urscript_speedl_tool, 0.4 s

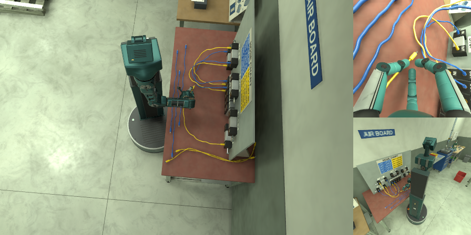R 169 2075 884, 35 62 70, 91 -39 -11, 15, tips 0 -16 152, 14 8 152, -14 8 153. Base. Camera 2122, 3 95 30, 100 -3 0

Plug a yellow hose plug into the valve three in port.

speedl(in_tool([-0.001, 0.006, 0.036, -0.02, 0.00, 0.02]), a=5)
rq_move(231)
set_thumb([0.000, -0.003, 0.000])
set_index([0.000, 0.000, 0.000])
set_middle([0.000, 0.000, 0.000])
set_base([0.000, 0.000, 0.000])
